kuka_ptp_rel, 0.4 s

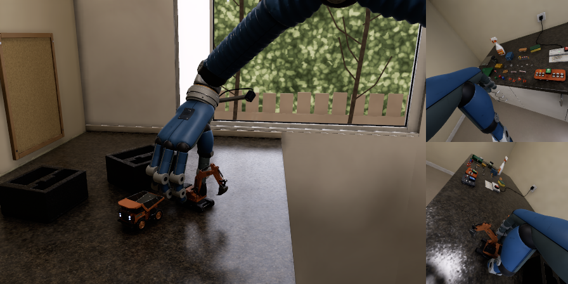R joints 117 44 -58 65 -99 74 56, 458 -920 48, 0 0 -100, 95 32 0, 66, tips 27 28 198, 37 120 200, 7 122 199, -22 123 194. L joints 142 9 48 104 97 48 -92, 666 -12 281, 0 0 -100, -100 0 0, 154, tips 26 17 196, 37 -167 198, 7 -168 200, -22 -169 194. Torso joints 330. Camera 937 -174 426, -57 -77 -28, -80 60 0

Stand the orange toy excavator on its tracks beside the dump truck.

R: PTP_REL {A1 -0.04, A2 0.04, A3 0.03, A4 -0.07, A5 -0.01, A6 0.01, A7 0.03}
R: GRIP(35.9)
R: SET_thumb({thumb_x -0.5, thumb_y 15.4, thumb_z -0.2})
R: SET_index({index_x 0.0, index_y -18.2, index_z -0.3})
R: SET_middle({middle_x 0.0, middle_y -19.2, middle_z -0.3})
R: SET_ring({ring_x 0.0, ring_y -19.5, ring_z 0.1})
